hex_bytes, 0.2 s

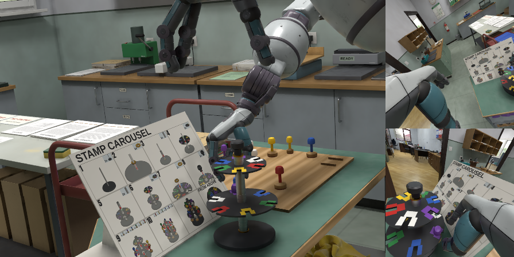R 56 458 1293, 5 94 -34, -99 0 -14, 23, tips 21 27 153, 22 87 155, 9 53 89. L 32 101 816, 0 100 0, 93 0 -37, 119, tips 21 14 152, 30 -130 154, 6 -130 154. Base. Camera 590, -2 25 97, 100 10 0

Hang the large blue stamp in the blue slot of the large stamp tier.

68D7DA6A2800800800D377FF80D8008008008008007FB80C800800800800800800000800800800800800800800800800800800800
